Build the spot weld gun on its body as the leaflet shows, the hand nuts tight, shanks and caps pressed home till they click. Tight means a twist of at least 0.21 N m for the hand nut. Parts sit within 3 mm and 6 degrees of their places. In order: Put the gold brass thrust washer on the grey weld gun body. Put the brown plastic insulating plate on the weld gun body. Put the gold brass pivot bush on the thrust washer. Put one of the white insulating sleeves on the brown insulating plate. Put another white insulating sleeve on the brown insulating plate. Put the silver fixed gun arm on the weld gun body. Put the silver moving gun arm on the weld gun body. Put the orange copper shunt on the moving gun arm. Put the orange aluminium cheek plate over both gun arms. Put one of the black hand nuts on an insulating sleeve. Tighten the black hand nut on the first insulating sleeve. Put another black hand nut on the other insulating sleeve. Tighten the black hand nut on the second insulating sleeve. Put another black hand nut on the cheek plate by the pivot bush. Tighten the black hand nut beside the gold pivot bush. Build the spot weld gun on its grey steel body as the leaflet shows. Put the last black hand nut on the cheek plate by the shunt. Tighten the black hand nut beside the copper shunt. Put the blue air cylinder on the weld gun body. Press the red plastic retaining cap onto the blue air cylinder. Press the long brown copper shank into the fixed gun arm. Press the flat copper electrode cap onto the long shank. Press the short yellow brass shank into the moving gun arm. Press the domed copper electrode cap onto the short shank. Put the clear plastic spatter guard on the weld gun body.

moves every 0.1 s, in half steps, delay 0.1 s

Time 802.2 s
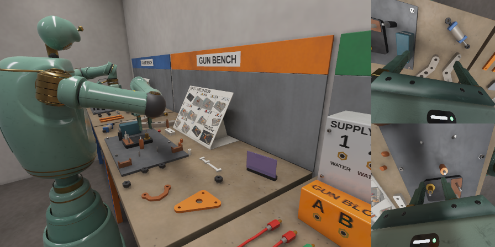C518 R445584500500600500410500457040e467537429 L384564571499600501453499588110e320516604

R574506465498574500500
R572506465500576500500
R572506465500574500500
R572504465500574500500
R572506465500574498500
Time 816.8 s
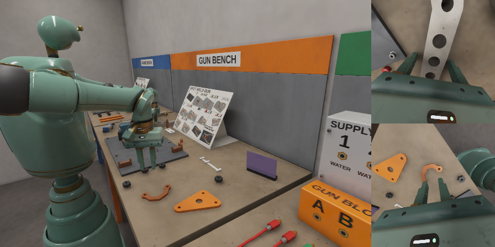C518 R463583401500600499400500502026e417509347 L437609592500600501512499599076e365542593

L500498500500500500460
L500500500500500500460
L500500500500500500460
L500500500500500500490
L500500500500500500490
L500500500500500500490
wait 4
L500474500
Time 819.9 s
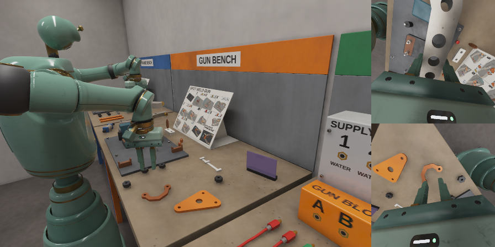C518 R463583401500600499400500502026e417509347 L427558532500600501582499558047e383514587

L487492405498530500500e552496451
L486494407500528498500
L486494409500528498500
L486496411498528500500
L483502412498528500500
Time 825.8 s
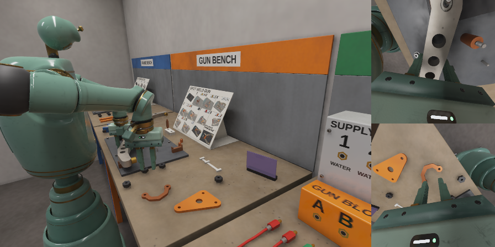C518 R463583401500600499400500502026e417509347 L420600479501600500600499503054e402549548

hold
hold
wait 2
L498474500
L497448504
L498434528500496500500
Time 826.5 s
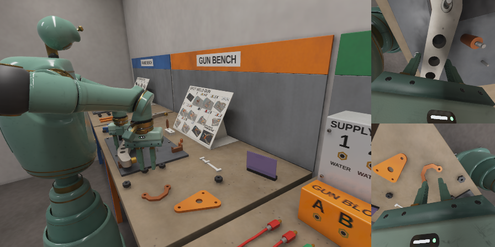C518 R463583401500600499400500502026e417509347 L419597479501600501600499503059e403544549

L497434556500492500517
L499454585500480500500e480462578
L498476601500466500500e461480591
L499490611500454500500e449486595
L498496613500444500500
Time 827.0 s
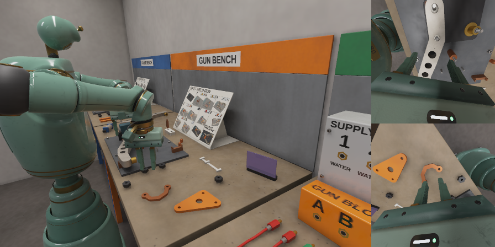C518 R463583401500600500400500502026e417509347 L419585495502600501598498518076e399536564

L496500615500440502500
L494500614500438502500
L496500615502438500500e424488573
L497502611502440500500
L497504609500440500500
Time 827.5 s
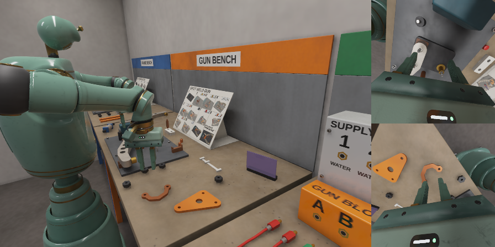C518 R463583401500600500400500502026e417509347 L418585529501600501571498570076e376531590

L499504611500438500500
L498504613502440500500
L498504613502440500500
L497502611500440500500
L496500613500440500500
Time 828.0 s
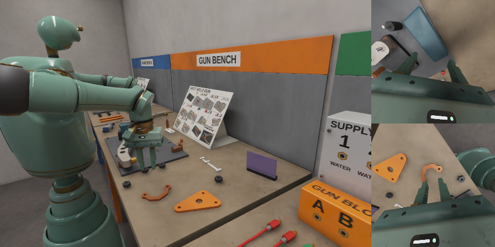C518 R463583401500600500400500502026e417509347 L417586559501600502522498598076e356528601

L498502613500440500500
L501504611500440500500
L499504611502440500500
L496504613502440500500
L494502614502440500500
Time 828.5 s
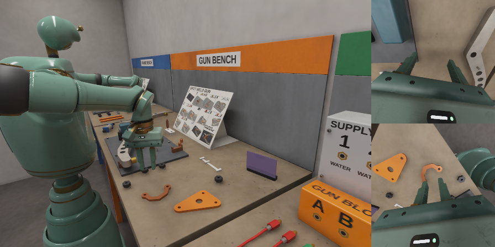C518 R463583401500600500400500502026e417509347 L416587589499600501466499594076e345526604

L494502614502440498500
L496502613502442498500
L498504613500446500500
L499510609500458500500
L498518601502470500500
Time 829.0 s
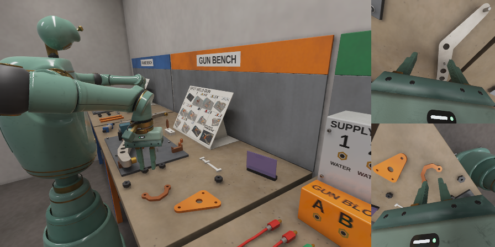C518 R463583401500600500400500502026e417509347 L414588619499600500423499564076e345526603

L499528573502484498500
L499536542502494498500
L501538518
L501536504
L502522500
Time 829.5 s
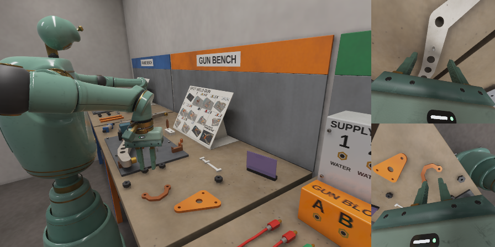C518 R463583401500600499400500502026e417509347 L414596633499600500416499555076e350530602

hold
L500500498
hold
hold
hold
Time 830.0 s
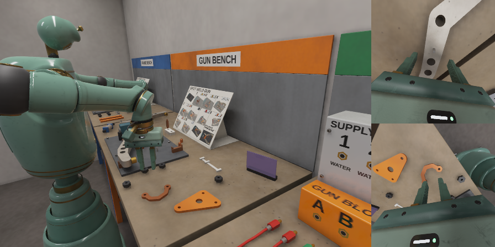C518 R463583401500600499400500502026e417509347 L414598633499600501417499555076e350531602

L502516498
L505532497
L503538496
L500536498
L498526500
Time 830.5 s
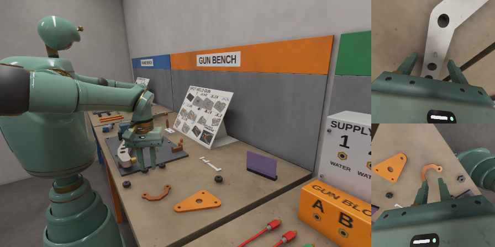C518 R463583401500600499400500502026e417509347 L415606633499600501416499555076e352534601

L498516500
L500506500
hold
hold
L500500500502500500460
L500500500502500500460
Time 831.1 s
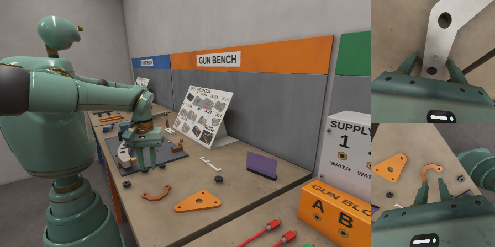C518 R463583401500600499400500502026e417509347 L414608633499600501417499555076e353535600

L500500500500500500460
L500498498498500500460
L500498498498500500490
L500498498500500500490
L500498498500500498490
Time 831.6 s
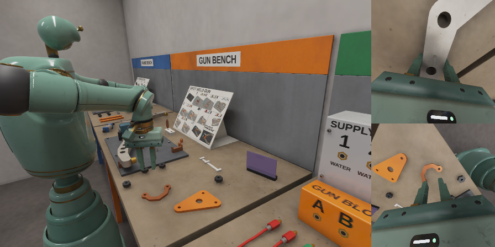C518 R463583401500600499400500502026e417509347 L414608633499600501416498555048e353535600

hold
L500498498500500500500
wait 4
L501474496
L501446494
L501414494500506500500
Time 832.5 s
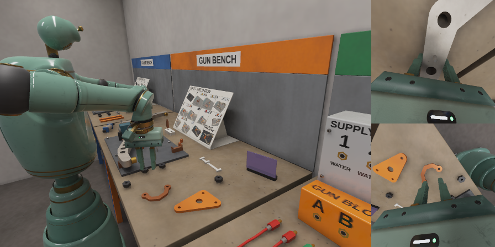C518 R463583401500600499400500502026e417509347 L414606632498600501416498555048e351534601

L502392490500510498500
L508388477500516498500
L514398464500522498500
L520412449500528498500
L524422439502530500500
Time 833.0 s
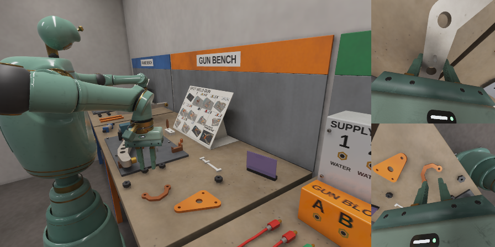C518 R463583401500600499400500502026e417509347 L416585628499600501423499564048e348526603

L526438427502532500500
L525454419500532498500
L526466413498532498500
L526474411500532500500
L528480409500532500500
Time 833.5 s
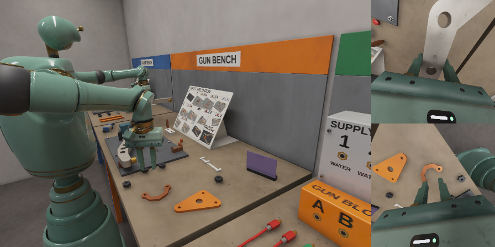C518 R463583401500600499400500502026e417509347 L422573609499600501445499584048e351521603

L531486406500532498500
L531490406500532500500
L529492407500532500500
L527492407500532500500
L523492406500532500500
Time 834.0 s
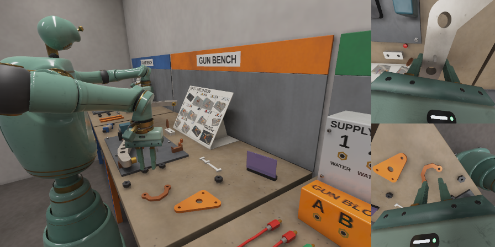C518 R463583401500600499400500502026e417509347 L432572582500600502476498597048e363521599

L520490408500532500500
L520488410500532498500
L522490410500530500500
L524490411500530500500
L528488409500532500500
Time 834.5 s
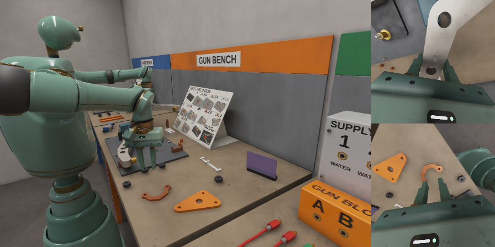C518 R463583401500600499400500502026e417509347 L438572558500600502506498600048e377521591

L528488409498532498500
L528490409498530498500
L526494411500530500500
L526496413500532500500
L526498413500530498500
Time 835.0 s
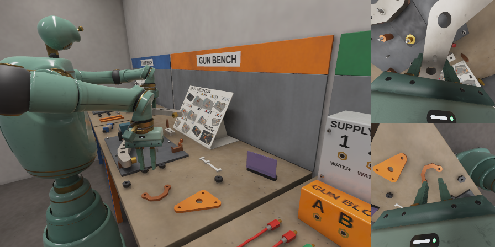C518 R463583401500600499400500502026e417509347 L447572534500600501535499593048e393522578

L524500411500528498500e547516434
L522504410500524500500e543520432
L522516414498518500500e537520433
L522526426498512498500e528522440
L513534454500508498500e515526458
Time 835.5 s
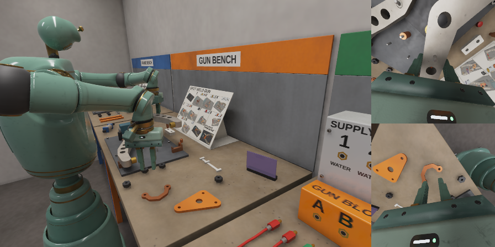C518 R463583401500600499400500502026e417509347 L454576511500600501556499583048e403528560

L503538478e506528477
L499536494e500526490
L498528498e499518494
L498512500e498508498
L498498500
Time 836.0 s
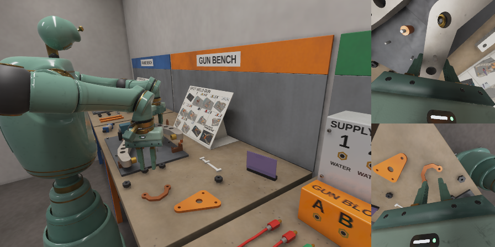C518 R463583401500600499400500502026e417509347 L455587506501600501558499581048e404535556

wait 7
L498490500
hold
hold
hold
L496492499
L494494501500498500500
hold
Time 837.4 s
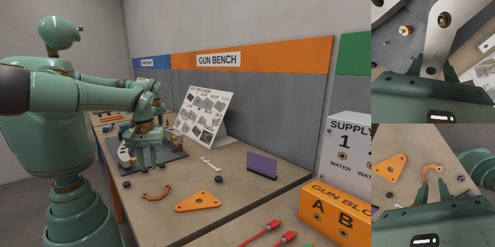C518 R463583401500600499400500502026e417509347 L455587506501600501558499582048e404535556

L498494502
L498496500
L498500500500500498500
L498502500
L498502500
